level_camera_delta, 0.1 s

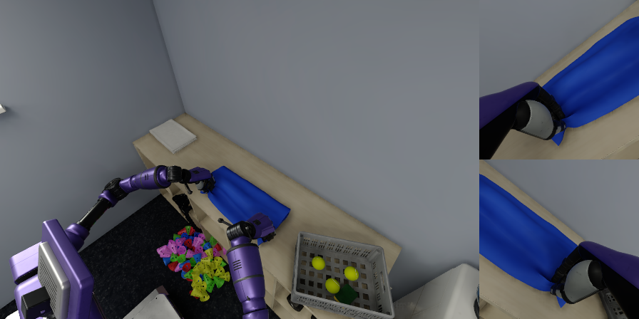R 8 1283 608, 0 100 1, 70 -1 71, 4, tips 26 68 218, 36 97 220, 7 100 218, -22 93 213, -48 96 191. L -327 1284 942, 1 100 1, -70 1 -72, 1, tips 27 -82 215, 37 -111 219, 7 -107 219, -22 -106 213, -48 -109 191. Camera 2116, -5 72 69, 100 8 0

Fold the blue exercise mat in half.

R503493502500500499496t503530489i499482494m500496499r500501500l500500500 L501493502500500501499t503480491i500512497m500507498r500500500l500500500
